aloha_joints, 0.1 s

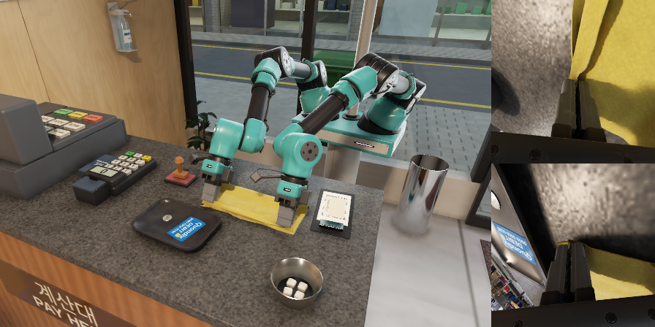R joints -10 70 54 -42 29 120, 935 -110 880, 58 6 -82, -81 -9 -58, 2. L joints -11 69 55 -43 40 -48, 911 121 882, 47 5 -88, -88 -10 -47, 2. Camera 1500 394 1423, -72 -48 -50, -55 83 -1
[-0.195, 1.198, 0.956, -0.756, 0.690, -0.830, 0.02, -0.179, 1.217, 0.938, -0.728, 0.509, 2.086, 0.02]

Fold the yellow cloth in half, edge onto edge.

[-0.193, 1.189, 0.968, -0.759, 0.686, -0.828, 0.00, -0.181, 1.224, 0.930, -0.746, 0.494, 2.104, 0.00]
